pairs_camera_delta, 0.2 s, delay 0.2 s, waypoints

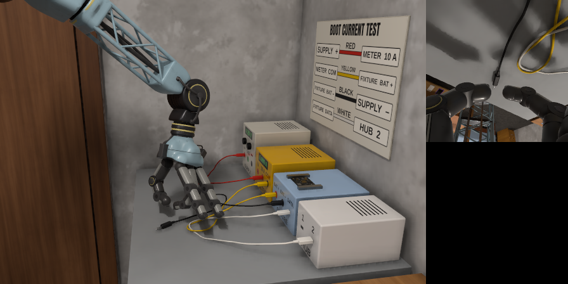R -103 159 918, -15 99 0, 78 12 -62, 16, tips 0 -21 158, 30 125 157, 0 19 160, -30 124 157. Camera 1261, 0 -96 -28

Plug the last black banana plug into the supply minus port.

position x=+0 y=+4 z=+1 rotation rx=+0.0 ry=+1.4 rz=+0.5 grip=+1 thumb thumb_x=+0 thumb_y=-1 thumb_z=+0 index index_x=+0 index_y=+0 index_z=+0 middle middle_x=+0 middle_y=-1 middle_z=+0 ring ring_x=+0 ring_y=+0 ring_z=+0
